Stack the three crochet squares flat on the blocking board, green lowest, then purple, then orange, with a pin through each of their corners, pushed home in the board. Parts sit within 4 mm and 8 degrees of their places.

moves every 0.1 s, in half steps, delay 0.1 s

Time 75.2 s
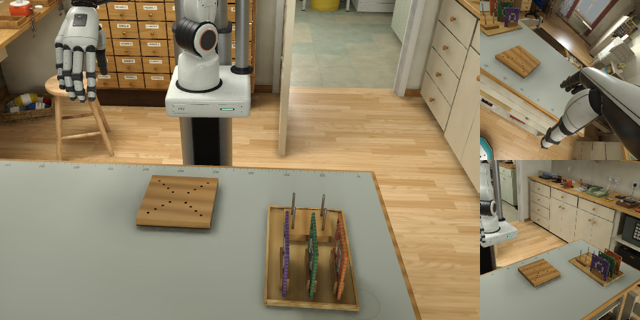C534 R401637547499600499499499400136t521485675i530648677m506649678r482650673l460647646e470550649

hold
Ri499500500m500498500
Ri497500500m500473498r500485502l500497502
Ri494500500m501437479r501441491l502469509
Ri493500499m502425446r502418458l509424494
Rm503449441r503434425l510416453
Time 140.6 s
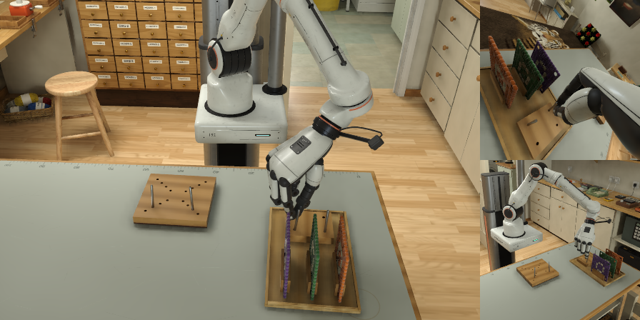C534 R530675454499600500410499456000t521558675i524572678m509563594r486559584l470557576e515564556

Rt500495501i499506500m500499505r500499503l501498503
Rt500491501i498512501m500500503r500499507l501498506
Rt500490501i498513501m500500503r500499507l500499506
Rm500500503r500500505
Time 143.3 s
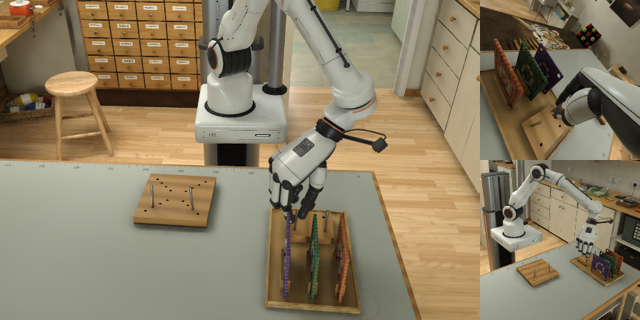C534 R531675452499600500410499456000t521552677i523580678m509562605r486557594l470555584e516566554

Rt500501499i500498499
Rt501505498i501495498m500500498r500500499l501500499
Rt501509497i502492497m500499495r500500496l501501496
hold
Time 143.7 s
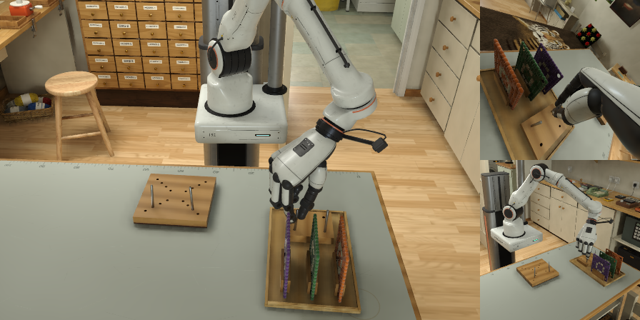C534 R531675452499600500410499456000t521554676i523578678m509562605r486557593l470555584e516566554

Ri501492497m500500495r500500496l501501496
Rm500500495r500500496l501501497
Rm500500496r500501496l500501497
Rm500500496r500501496l500500497
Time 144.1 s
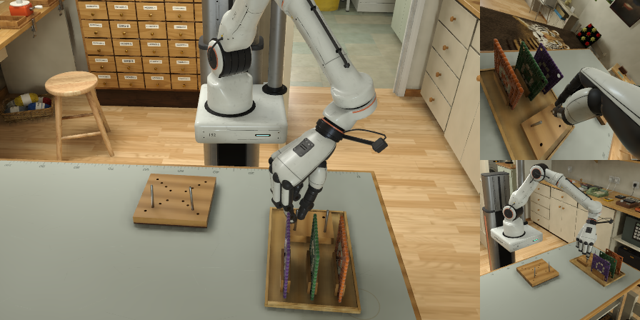C534 R531675452499600500410499456000t521555676i523577678m509562598r486557588l470557579e516566554

Rm500500496r500501496l500501497
Rm500500496r500501496l500501497
Rm500500496r499501496l500501497
R499494502
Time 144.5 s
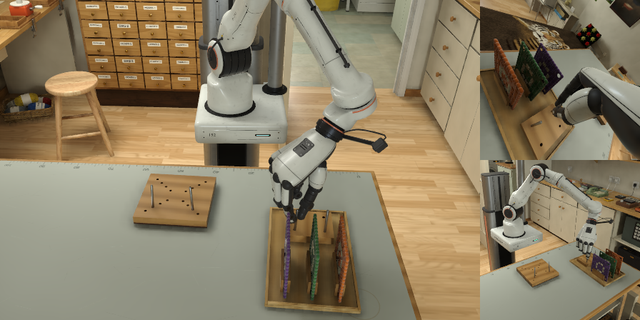C534 R531675452499600500410499456000t521555676i523577678m509562593r486559583l470558575e516566554

R498490504m500502497r499502498l500501498
R498484504
R499478502
R500466500
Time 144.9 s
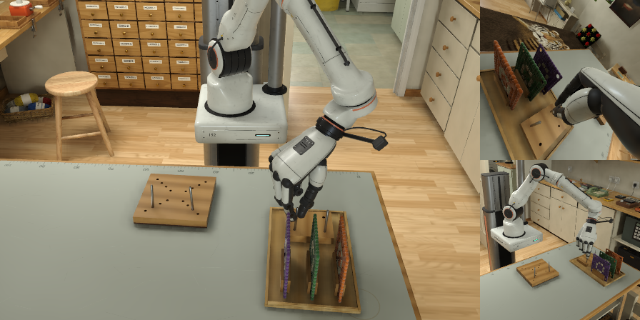C534 R531673452499600500410499456000t521555676i523577678m509564589r485560580l469559572e516565555

R500452500
R494446503
R483454511
R468468521499500502500
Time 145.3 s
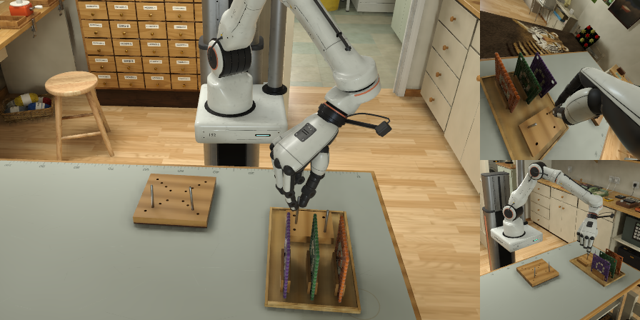C534 R531664452499600500410499456000t521555676i523577678m509564589r485560580l469559572e514563557

R458482532
R451490535497500501500
R450494539496502503500
R449496543496502503500
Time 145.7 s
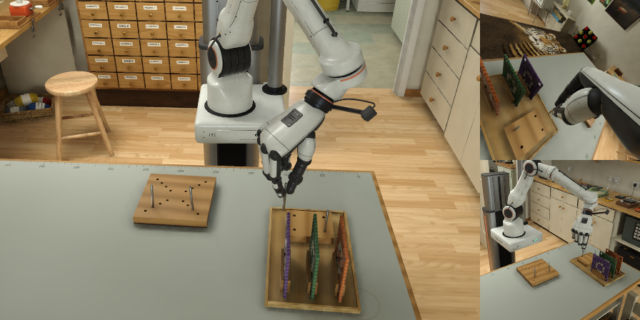C534 R523660458499600499411498455000t521555676i523577678m509564589r485560580l469559572e509558565

R450496546496500503500
R450496546
R451496544498500504500
R449498543498500504500
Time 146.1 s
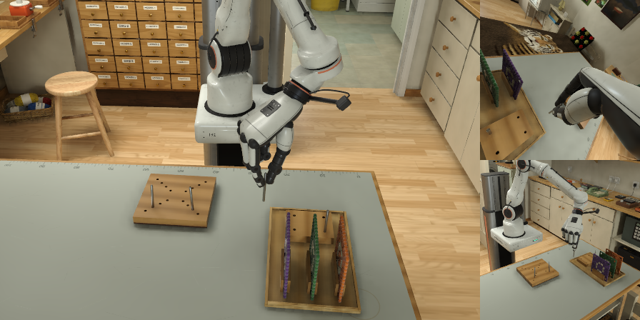C534 R512659467497600496410496456000t521555676i523577678m509564589r485560580l469559572e503554575

R447498544498502504500
R449496543496502503500
R450494541
R450494541498500504500
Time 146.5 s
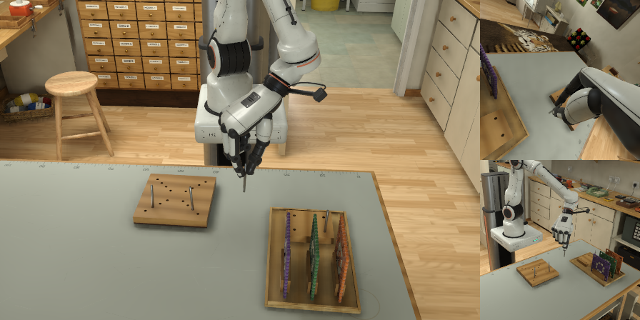C534 R501659476496600493410493456000t521555676i523577678m509564589r485560580l469559572e498551585

R452496542498500504500
R451498544496500503500
R451500544
R449504543498502504500
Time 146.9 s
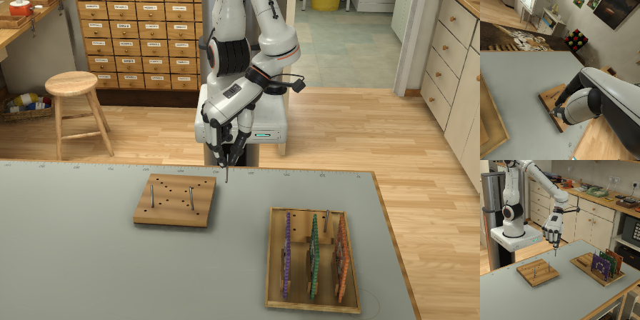C534 R490658484495599491411491456000t521555676i523577678m509564589r485560580l469559572e493549597

R451508540
R453516536
R453524532499500502500
R460528524
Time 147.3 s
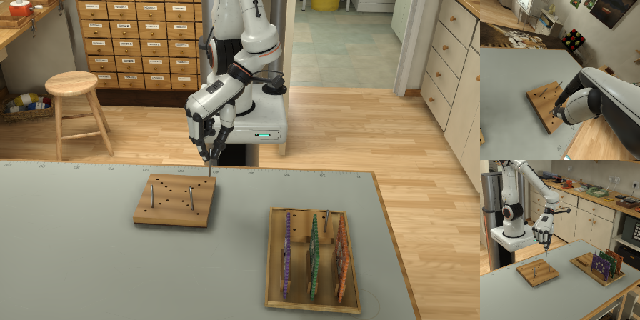C534 R480661493494599490411490456000t521555676i523577678m509564589r485560580l469559572e491549606

R468524517
R481516510
hold
hold
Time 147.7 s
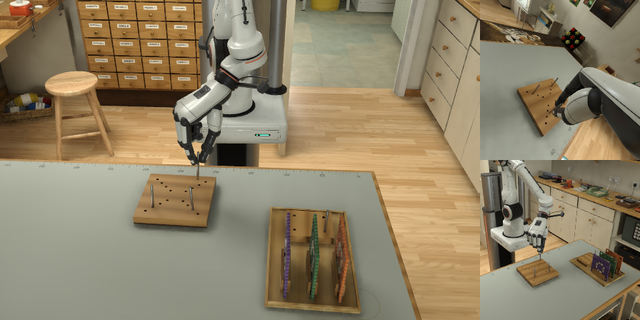C534 R473666497493599489411489456000t521555676i523577678m509564589r485560580l469559572e491550608

hold
hold
hold
Rt502509498
R498500499
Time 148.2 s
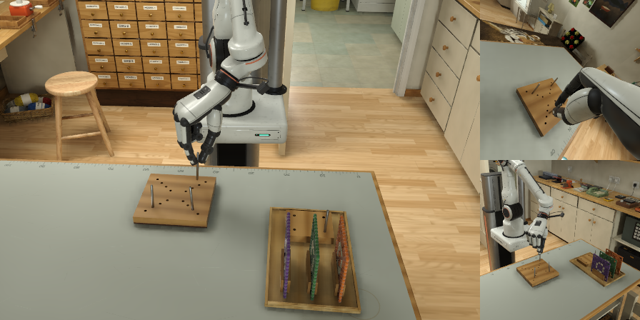C534 R473666497493599489411489456000t521555676i523577678m509564589r485560580l469559572e491550608

hold
hold
R500500500
hold
hold
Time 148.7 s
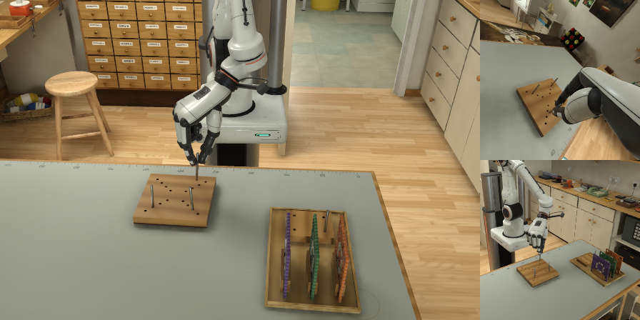C534 R473666496493599489411489456000t522555677i523578678m509564589r485560580l469559572e491550608

R499502502501500498500
R499506502503500495500
R499508502503500495500
R497508501503500495500
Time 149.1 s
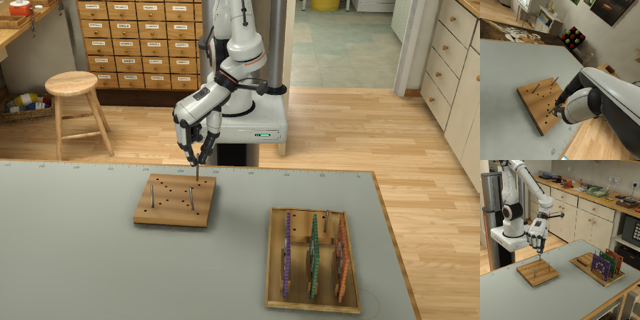C534 R473667497495599490411491456000t522555677i523578678m509564589r485560580l469559572e491550607

R499506502503500495500
R499504502502500496500
R501504503502500496500
R499504502
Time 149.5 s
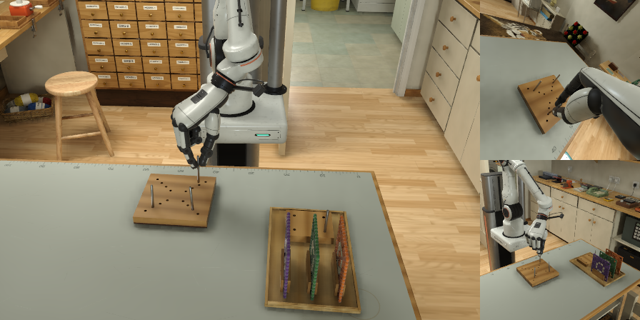C534 R473669497498600492410495456000t522555677i523578678m509564589r485560580l469559572e492549606

R499502502501500498500
hold
hold
hold
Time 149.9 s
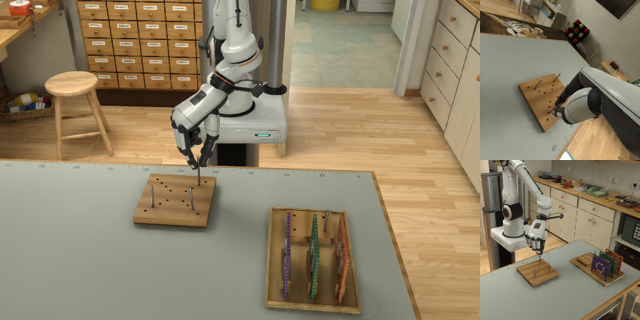C534 R473669497499600493410497456000t522555677i523578678m509564589r485560580l469559572e492549606

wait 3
R498500499
R499500497
R499502497
R500504500
R499504502
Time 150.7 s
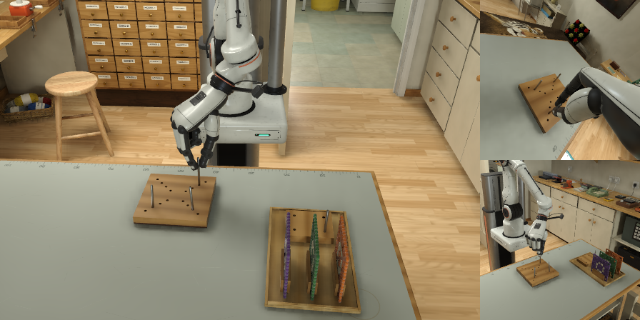C534 R473670497499600493410497456000t522555677i523578678m509564589r485560580l469559572e492549606

R499504502
R499504502
R499506502
hold
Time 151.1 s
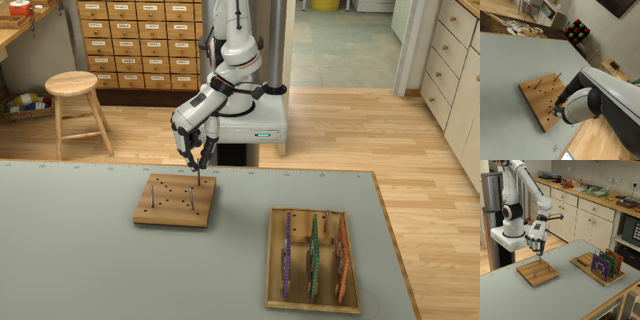C534 R473671497499600493410497456000t522555677i523578678m509564589r485560580l469559572e492549605

hold
hold
R500500500
R500504500
R500506500
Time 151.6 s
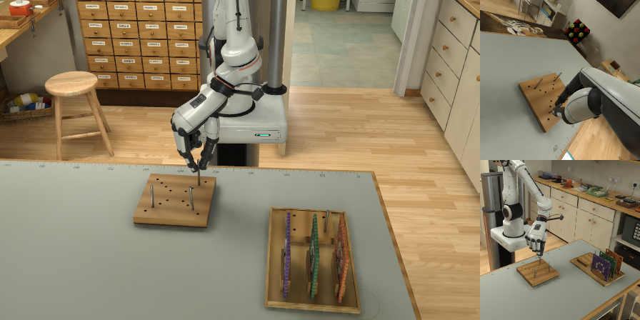C534 R473672497499600493410497456000t522555677i523578678m509564589r485560580l469559572e492549605

R500508500
R502508501
R502508501
R500508500
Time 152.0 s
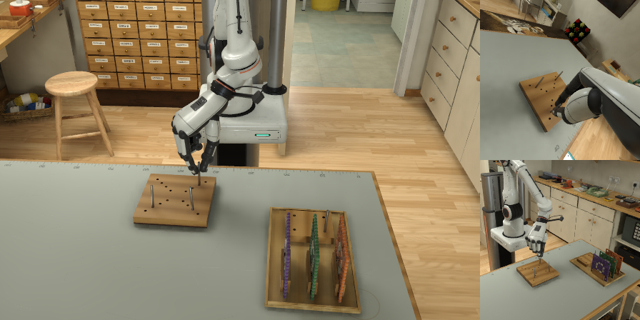C534 R473673497499600493410497456000t522555677i523578678m509564589r485560580l469559572e492549603

R497506501
R497506501
R499506502
R499506502
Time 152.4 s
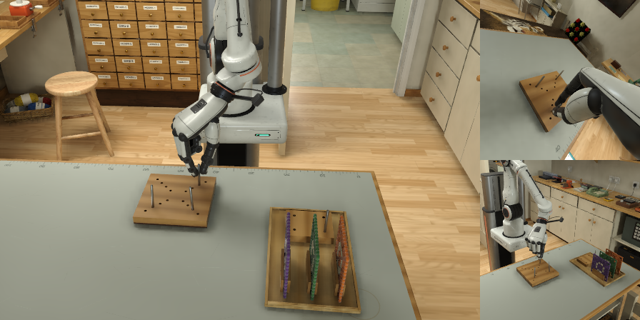C534 R473675497499600493410497456000t522555677i523578678m509564589r485560580l469559572e492549602

R499506502
hold
hold
R500500500
R500498500t501506498i501495499
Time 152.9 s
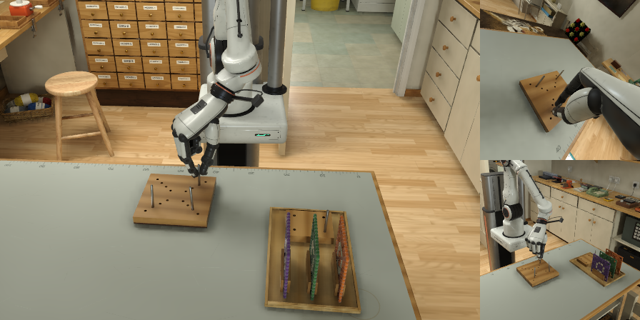C534 R473675497499600493410496456000t522555677i523577678m509564589r485560580l469559572e492549601

Rt500502499i500498499
Rt500499500i500500499
Rt500499500i500501500
Rt500499500i500502500
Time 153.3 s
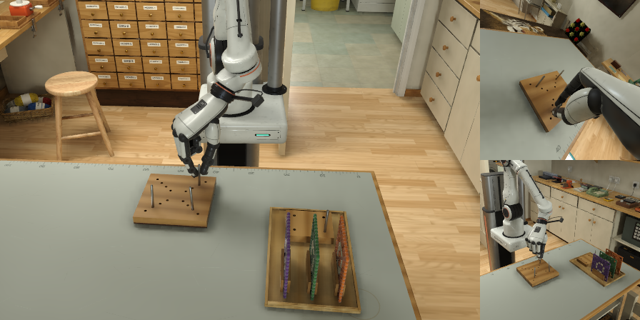C534 R473675497499600493410497456000t522554677i523578678m509564589r485560580l469559572e492549601

Rt500498500i499503500
Rt500494500i499506500m500499502r500499502l500499502
Rt500493500i499508500m500500503r501496504
Ri499505500m500498509r500498508l501497507
Rm500499506r500499506l501499504
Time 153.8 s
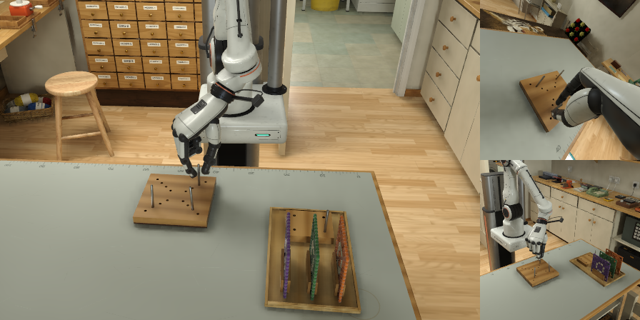C534 R473675497499600493410497456005t521548677i522584678m509563591r486558582l468559574e492549601

Rm500497507r500500504l501498507
Rm500498506r500500503l501499506
Rr500500503l501499505
Rm500501503r500500503
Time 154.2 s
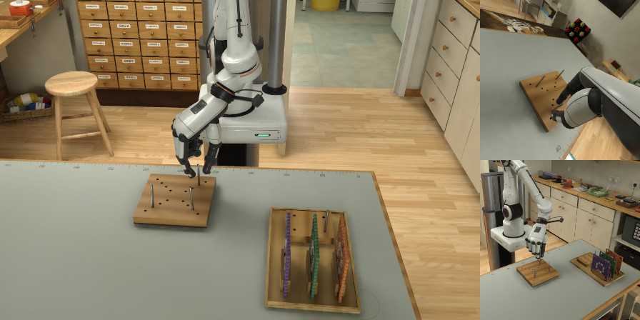C534 R473675497499600493410497456006t521546677i522587678m509560601r486557589l470556582e492549601

Rm500501502r500500503
R499496502m499501502r500500503
R499482502m499501502
R500466500
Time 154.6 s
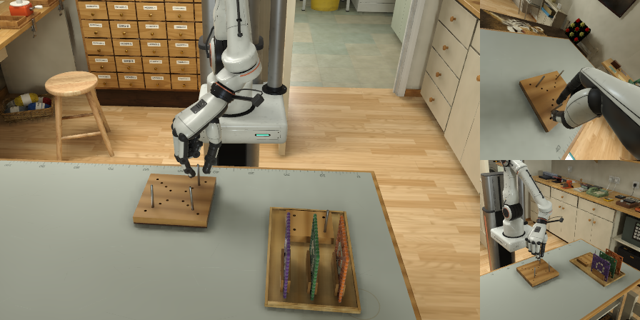C534 R473675497499600493410497456007t521546677i522587678m509561604r486557593l470555584e492549602

R507452495m500501501
R517446489
R530452482503500499500
R540462476
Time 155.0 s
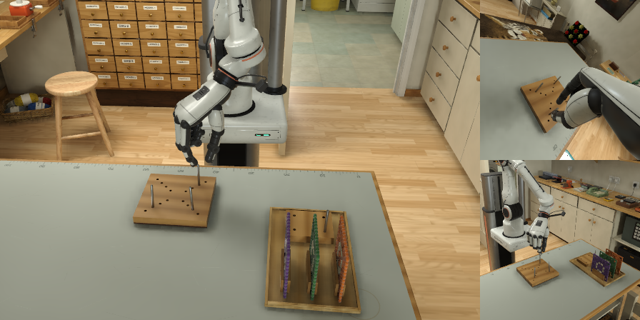C534 R476664495499600493410496456007t521546677i522587678m509562605r486557594l470555584e491549607

R554476468503500499500
R563484463504500500500
R569490460
R569490460504498497500
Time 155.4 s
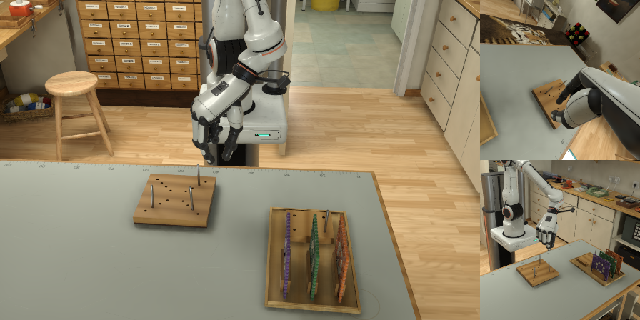C534 R488659488499600495410497456007t521546677i522587678m509562605r486557594l470555584e492549601

R567490461504498497500
R564488462
R564488462503500499500
R565488460504500497500
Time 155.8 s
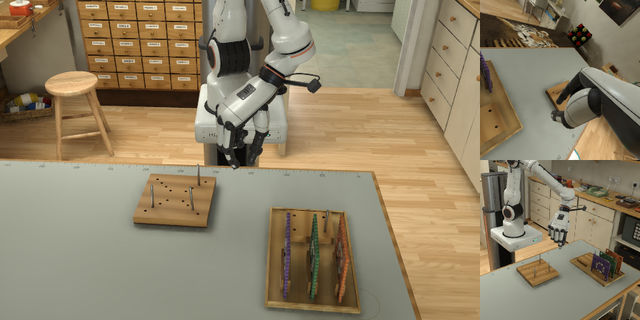C534 R503657480499600498410498456007t521546677i522587678m509562605r486557594l470555584e496550590

R565492460
R565494460503498499500
R564496457
R562496456
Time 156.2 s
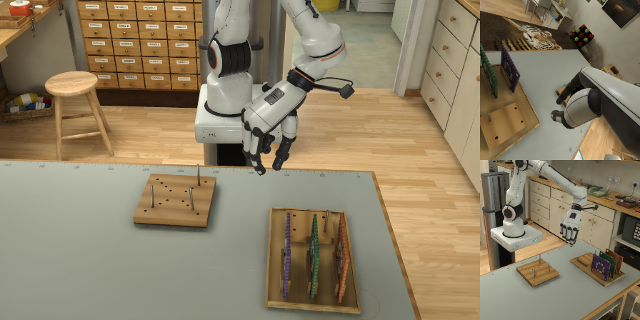C534 R518655471498600500410499456007t521546677i522587678m509562605r486557594l470555584e503553578

R561498458499500497500
R561500458
R564502457
R563504459
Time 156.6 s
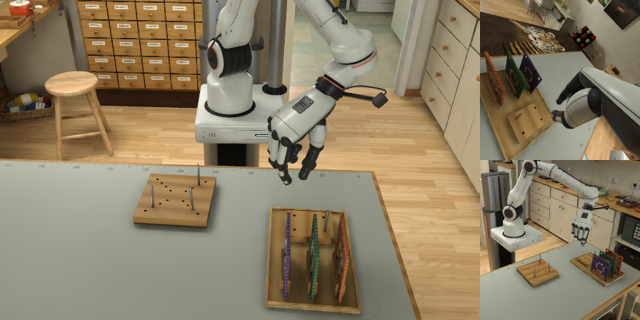C534 R532655461498600501410499456007t521546677i522587678m509562605r486557594l470555584e511558567

R560510464
R552514467
R543524471
R531536476
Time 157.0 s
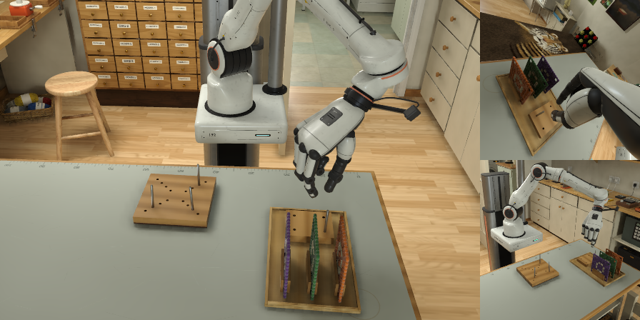C534 R545658453498600501410499456007t521546677i522587678m509562605r486557594l470555584e519565557

R516542488
R503538499
R498532504
R496528503
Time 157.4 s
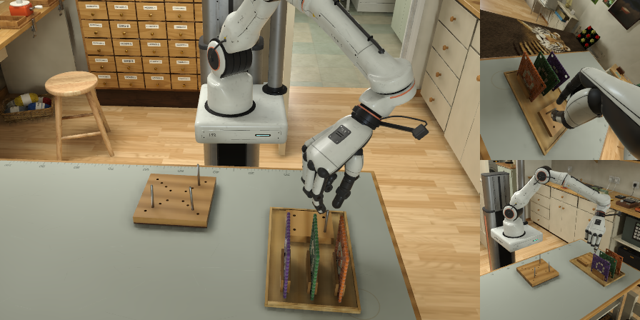C534 R548667451499600501410499456007t521546677i522587678m509562605r486557594l470555584e523570552

R496524503
R496520503
R496516503
R497512501
